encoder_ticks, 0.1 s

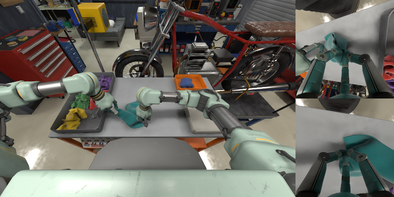R joints 63 13 -86 107 98 -108 59, 392 34 943, 1 11 -99, 38 92 11, 0, tips 0 -7 146, 3 0 145, -1 5 144. L joints 80 55 -91 126 109 -85 20, 394 189 1029, 0 -26 -97, -27 93 -25, 0, tips 0 5 145, 13 -7 145, -5 -1 145. Torso joints 503. Base. Head 0 52. Camera 102 2 1531, 61 0 -79, 0 -100 0
2768,2200,1071,3266,3162,821,2715,0,0,-7,146,3,0,145,-1,5,144,2956,2678,1010,3477,3287,1086,2271,0,0,5,145,13,-7,145,-5,-1,145,503,0,0,2048,2048,2639

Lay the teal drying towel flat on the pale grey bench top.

2782,2212,1090,3287,3190,819,2719,23,0,12,133,-22,-12,125,19,-11,126,2958,2679,1010,3478,3289,1085,2271,16,0,-12,134,-13,7,128,18,10,127,502,0,0,2048,2047,2639
